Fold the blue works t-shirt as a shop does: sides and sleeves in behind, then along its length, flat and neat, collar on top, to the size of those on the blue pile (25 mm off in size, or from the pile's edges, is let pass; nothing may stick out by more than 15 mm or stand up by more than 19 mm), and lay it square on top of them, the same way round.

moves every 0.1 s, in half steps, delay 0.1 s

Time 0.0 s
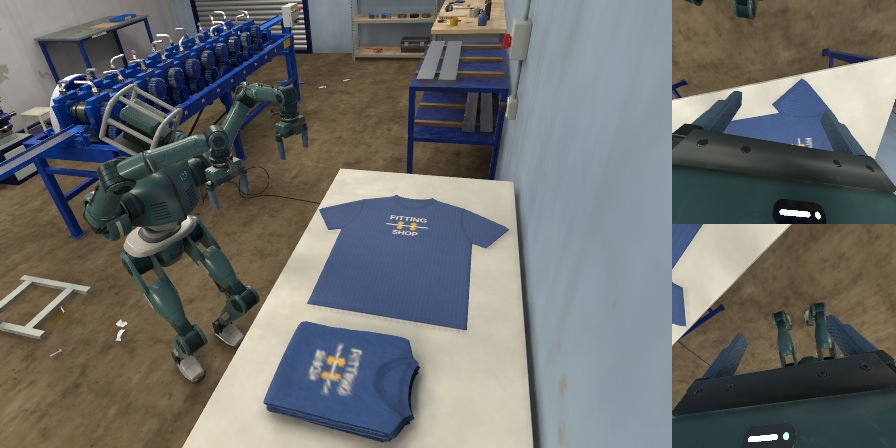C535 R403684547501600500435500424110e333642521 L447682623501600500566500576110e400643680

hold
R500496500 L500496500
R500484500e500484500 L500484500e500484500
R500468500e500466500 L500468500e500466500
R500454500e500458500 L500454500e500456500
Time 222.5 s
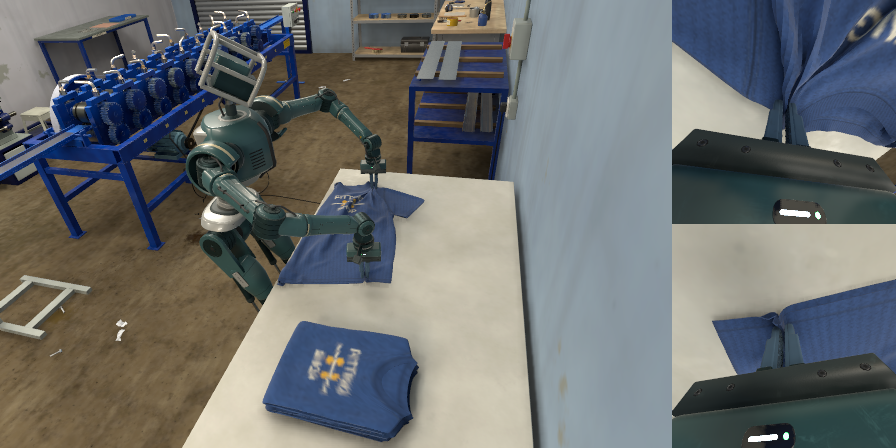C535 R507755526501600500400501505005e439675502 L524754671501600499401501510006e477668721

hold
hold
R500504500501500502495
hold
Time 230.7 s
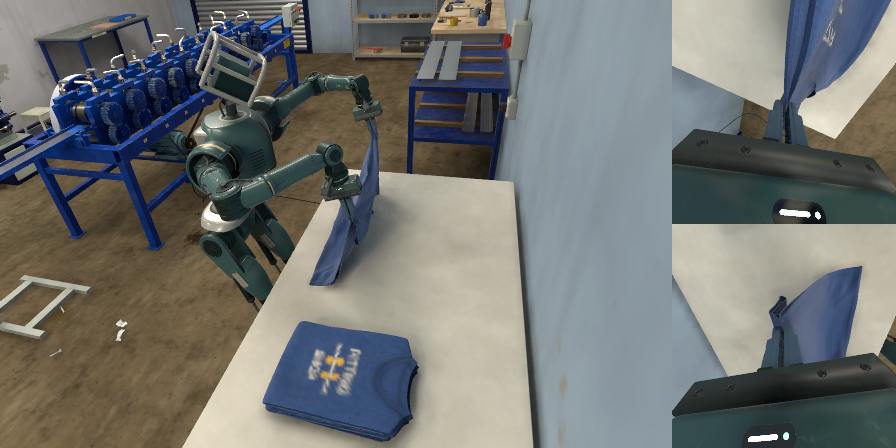C535 R499688521526596493405527515004e420649489 L526688667526596492405528517005e467652729

R490436492498504487500 L502436492498502487500e496480501
R490436492497504488500 L502436492497502488500e499480496
R493436493497502488500 L503436491497502488500
R493438493497502488500 L504436492497502488500
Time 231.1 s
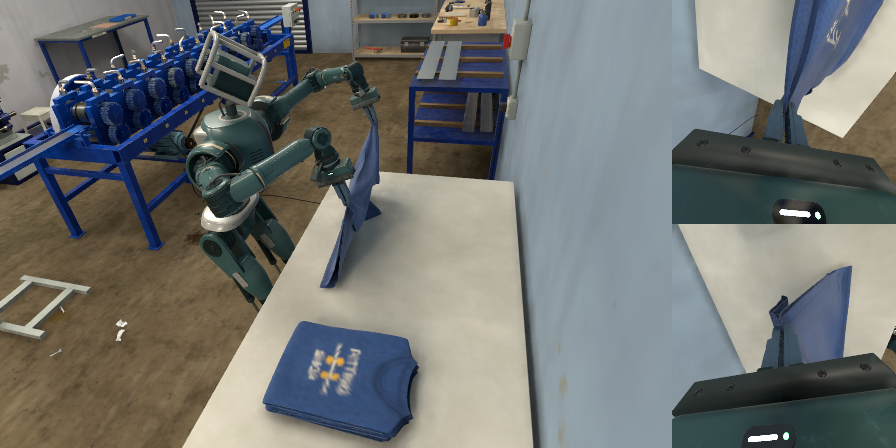C535 R497674520535593490408536517004e416645488 L526673665536593489409537518005e466648729

R490438492497502488500 L503436493498502489500
R490436492498504487500 L502436492499502488500
R493436493499504488500e487478502 L503436491499502488500
R493438493498502489500e488476503 L503438491498502489500
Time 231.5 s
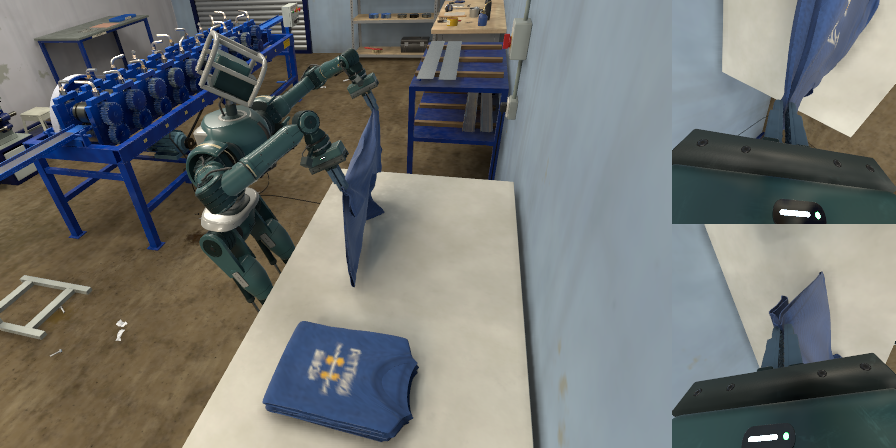C535 R495660518544589488413545518004e412642488 L527659663544589487413545519005e467644727

R493440493497502488500 L503440491497502488500
R493442493497502488500 L504442492497502488500
R493442493498502489500 L503442491499502488500
R494442495499502488500 L503442491499502488500
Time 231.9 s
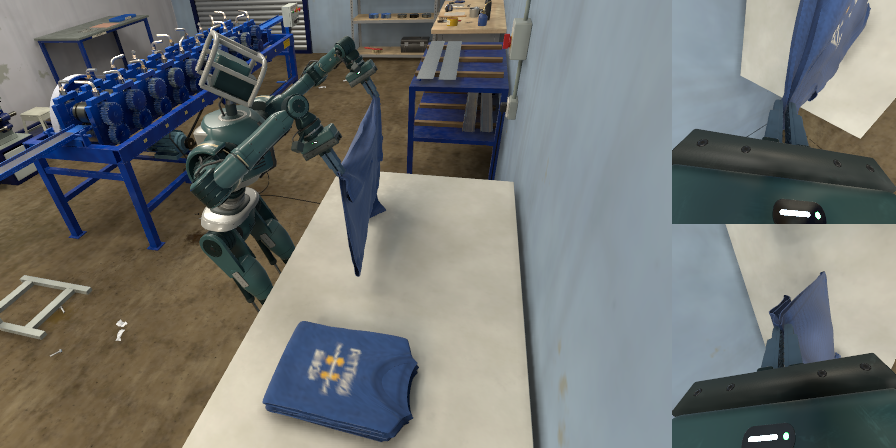C535 R493647516551585486417553518004e410637488 L528646661551585485418553519005e468640725

R494444495499502488500 L503444491498502489500
R493446493498502489500 L503446493498500489500
R494448492498502489500 L503448493498500489500e498476489
R494450492498502489500 L504452492498502489500
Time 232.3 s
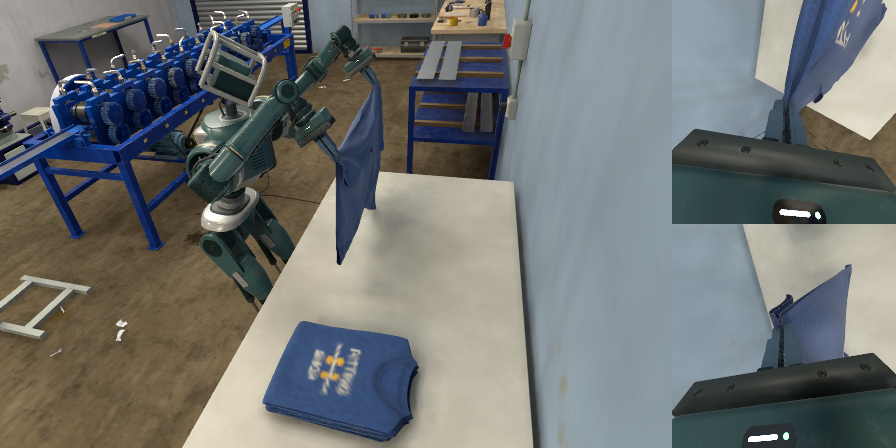C535 R492634515557580484422559519004e409634489 L528634660557580483422560520005e469635722

R494452495498502489500 L504454492498502489500
R495456496499502491500 L503454493499500491500
R495458493499502491500 L503456493499500491500
R495460493499502491500 L502460492499500491500
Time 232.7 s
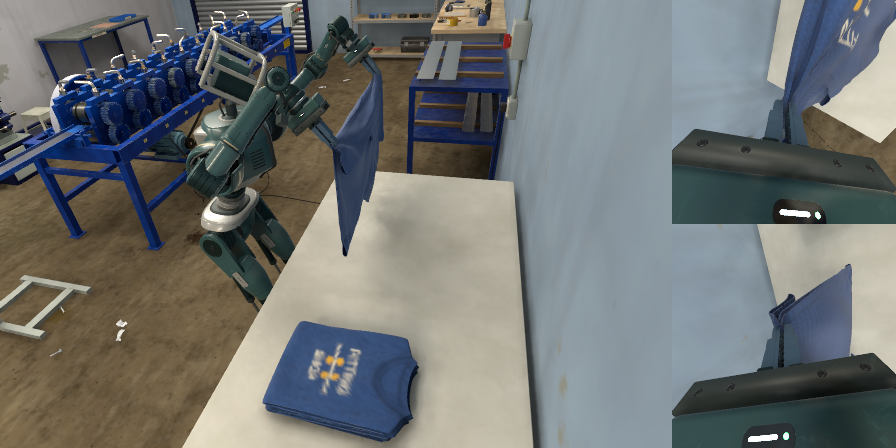C535 R490624514563576483427565519004e408631490 L529624658563576482427565519005e469631719

R497462495497500492500 L503462493499500491500
R495464496497500492500e495484506 L503464493500502493500
R497466495500502493500e492484506 L504468495498502494500
R497472495500502493500 L501472494498500494500
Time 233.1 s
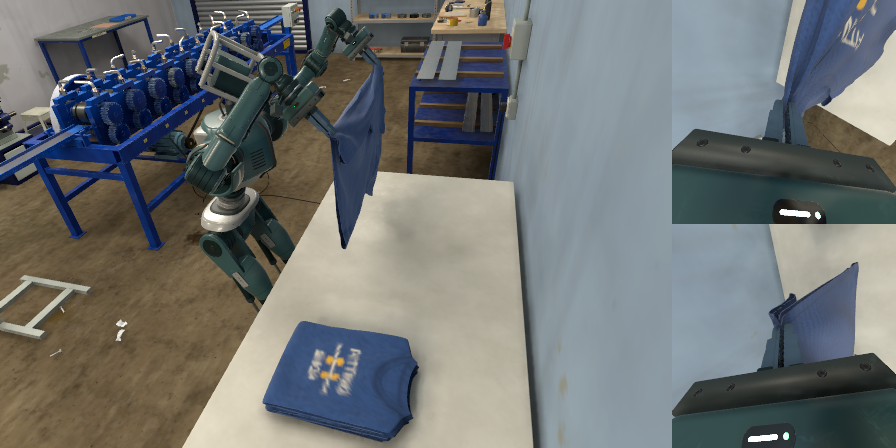C535 R489616513567572481431569519004e408628492 L530616656567572481431569520005e469628717

R499484498 L501482497
R499494498
hold
hold
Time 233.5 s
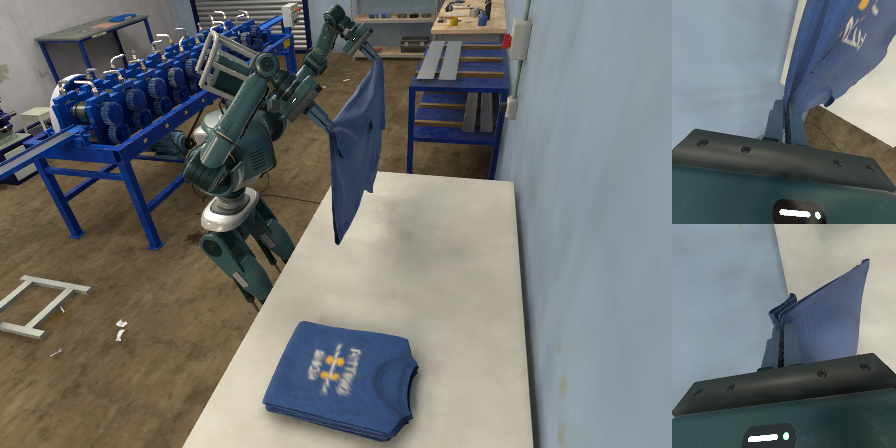C535 R489613512568570481432571519004e407627492 L530613656568570480432571519005e470626715

hold
hold
hold
hold
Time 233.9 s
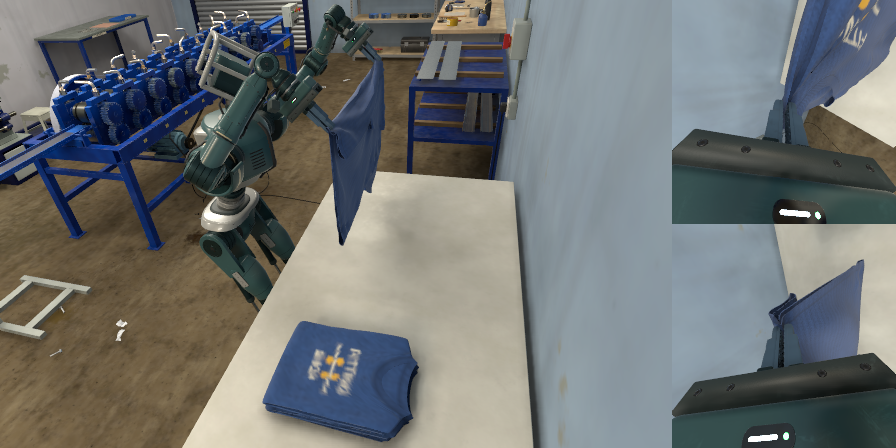C535 R489613512568570481432571519004e407627492 L530613656568570480432571519005e470626715

hold
hold
hold
hold
hold
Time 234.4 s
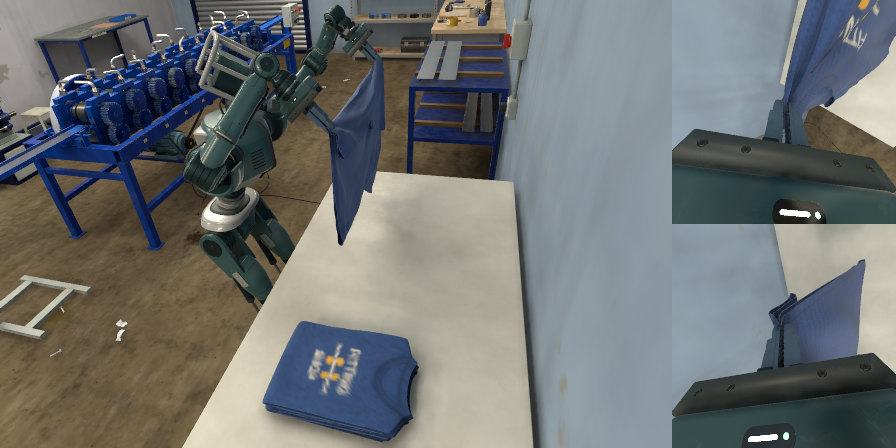C535 R489613512568570481432571519004e407627492 L530613656568570480432571519005e470626715

hold
R517500496499500498500 L517500496498500497500
R533500492498500494500 L533500492498500494500
R545502488497500492500 L544504487500500493500
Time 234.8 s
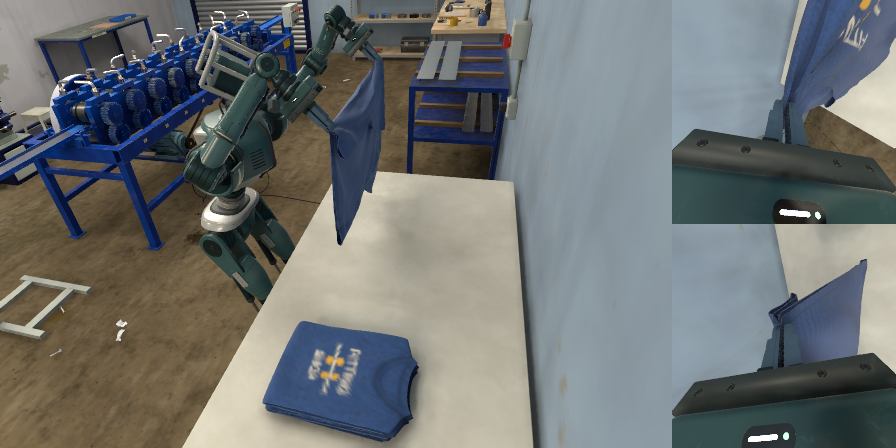C535 R490613512569570481433571519004e408627492 L531613655569570480433572519005e470626715

R548502485496500491500 L549504483499500491500
R554504483498500489500 L555502485496500491500
R558504482498500489500 L558502485497500488500
R564506483497500488500 L563506482497500488500e513502487
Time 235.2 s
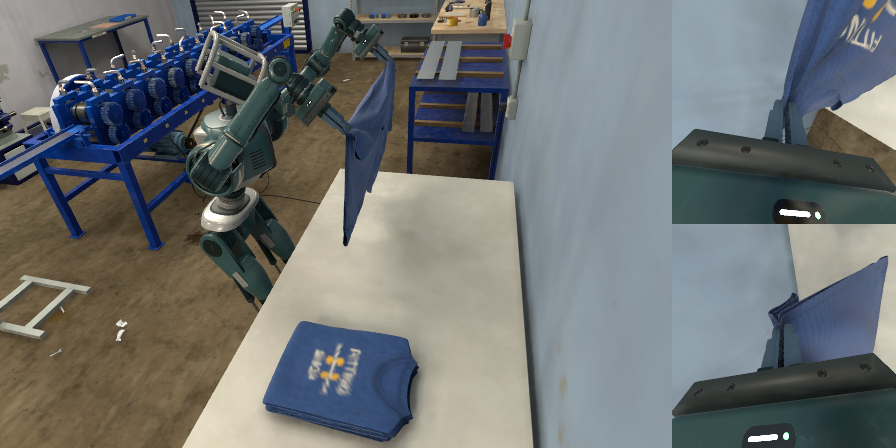C535 R501613509573565480437576518004e412628493 L542613652573565479437576517005e473627712

R567506481495500486500 L567506481497500488500
R569506480495500486500 L569506480495500486500
R570506479497500485500 L569508480497500485500
R573508479497500485500 L571508480497500485500
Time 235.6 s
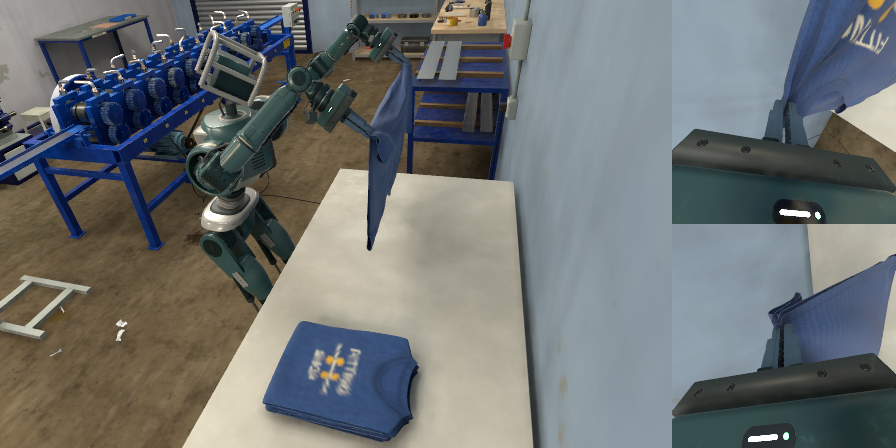C535 R516615505578558478444581515004e418630495 L557615648578558477444582515005e477628708

R573508479495500486500 L573508479495500486500
R573508479495500486500 L573510479495500486500
R573510479496500483500 L573510479495500486500
R572512478496502483500 L572510478496500483500
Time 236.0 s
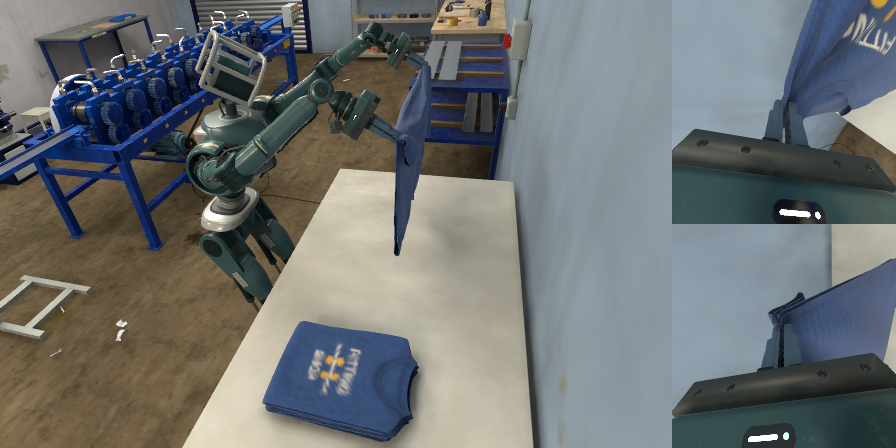C535 R532617500584550477452587513004e425632498 L573617644584549475453587513005e482630701

R572512478495502486500 L570510479496500483500
R569512480495500486500 L567512481495498486500
R565512482495500486500 L565514482495498486500
R563512482495500486500 L561514480497500488500
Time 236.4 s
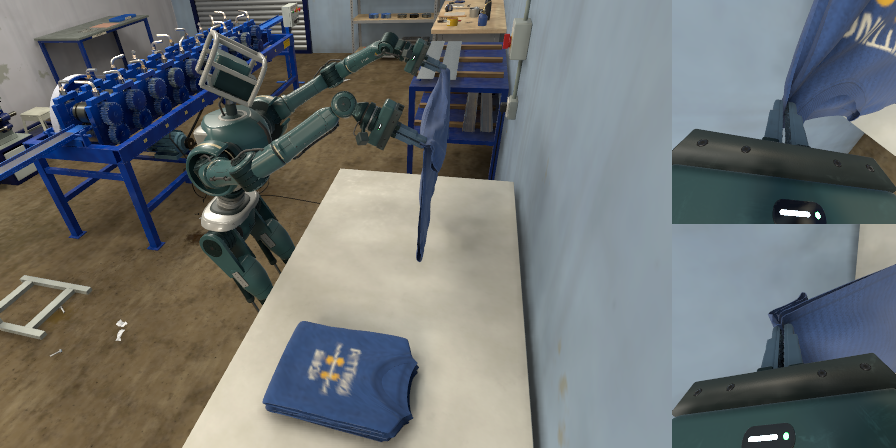C535 R548620496588540475462592511004e434635502 L589619639588539474462592510005e487633693

R560512481497500488500 L558512482497500488500
R554512483497500488500 L553510486497500488500
R549512486498500489500 L547510487498500489500
R543510488498500489500 L541510489499500491500
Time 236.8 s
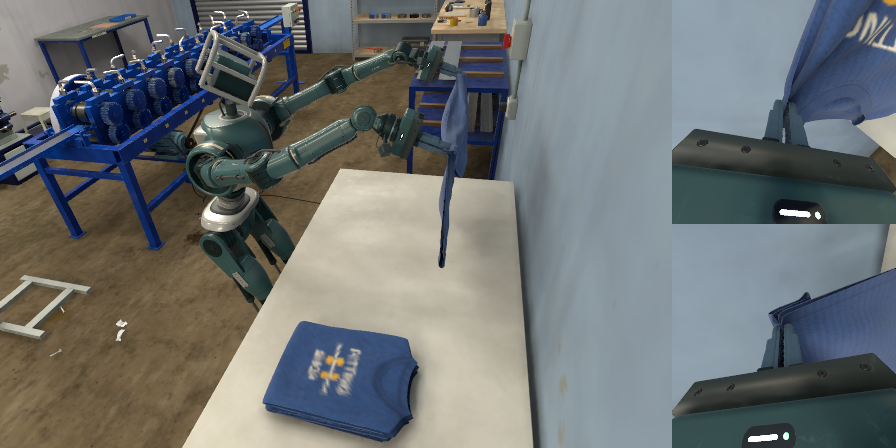C535 R561623492592531475470595508004e443638509 L602622635591531473470595508005e492636682

R532508490499502491500 L534510489497500492500
R508510497 L509512496
R483512504500500500500 L483512504500500500500
R468514507499500503500 L470514513502498503500
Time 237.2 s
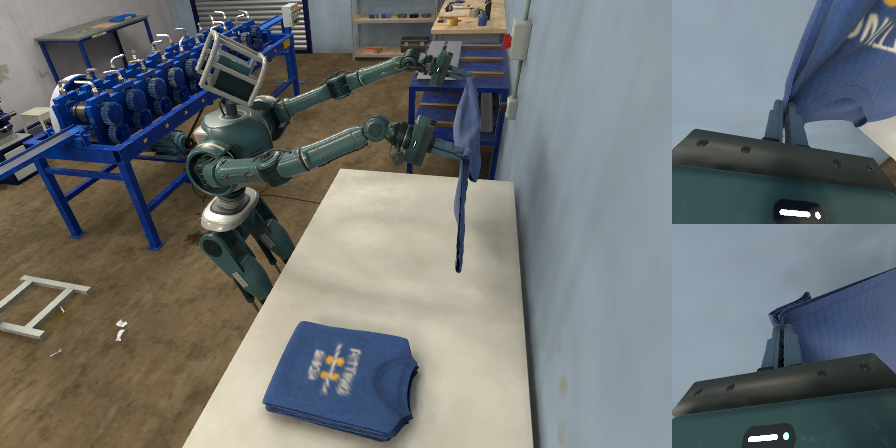C535 R568626490593526474475597508004e447640514 L609625633593526473475597507005e493639675

R465518509501500504500 L466516511501500504500
R465522509502500506500 L465522509501500504500
R463522510502500506500 L463522510502500506500
R460522513502500506500e464500469 L462522511502500506500
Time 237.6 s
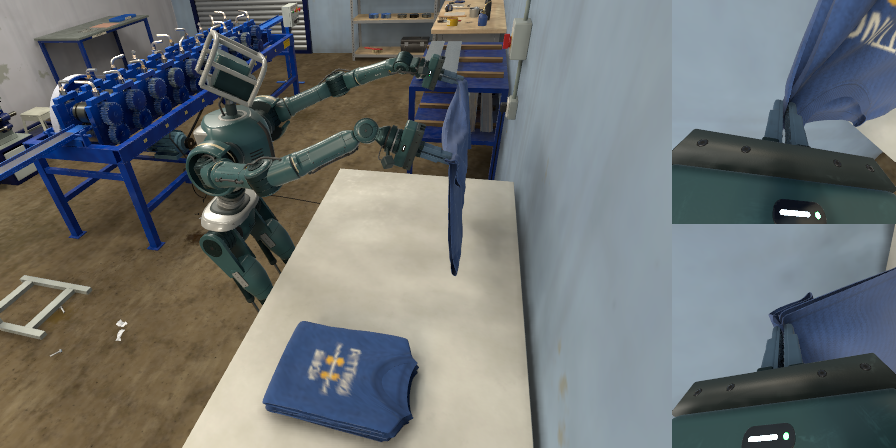C535 R561630492592529474472596508004e440642505 L601629635592529474472596507005e492640687

R459524511502500506500 L460524513502500506500e486498543
R459524511503500508500 L459526514503500508500
R457528512503500508500 L457526512501500509500
R456530513503500508500 L456530513501500509500
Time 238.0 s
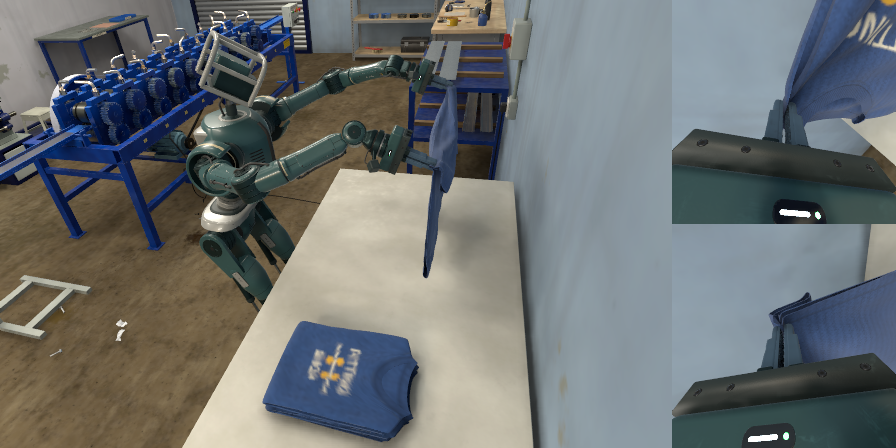C535 R552635495591534474467594509004e432642498 L593634638591534474468594509005e488640697

R453532513502500511500 L456530513502500511500
R453532513503500512500 L453532513502502511500
R451532514503500512500 L451534514503502512500
R451536514503498512500 L452536515503500512500
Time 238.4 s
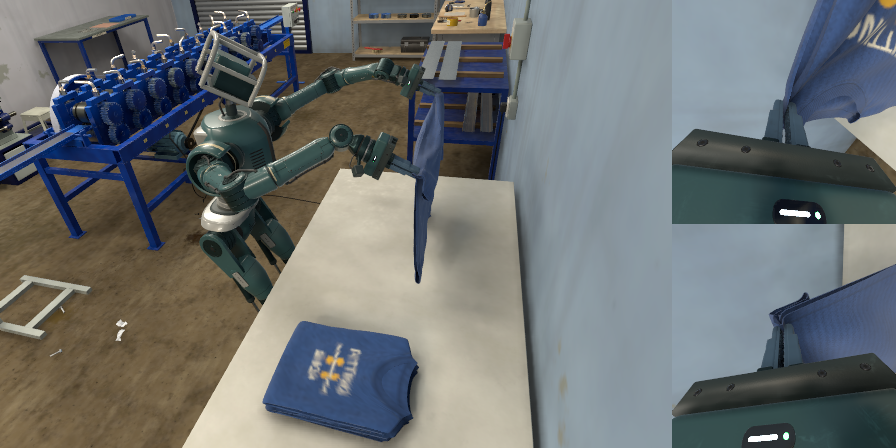C535 R542642497588541475461591511004e425644492 L582641641588540474461592510005e485642706

R451538514503500512500 L451536514503500512500
R451540514503500512500 L451540514503500512500
R450540515505500514500 L451540514505500514500
R450542515505500514500 L450542515505500514500
